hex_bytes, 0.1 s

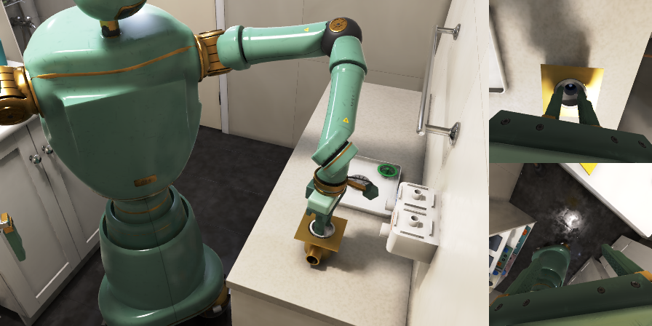R -439 552 420, 0 100 0, -90 0 -44, 110. L 174 700 639, 0 100 0, -53 0 -85, 26. Camera 781, 0 63 78, 100 1 0

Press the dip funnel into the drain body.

800800800800800800000800800800800800800BA3
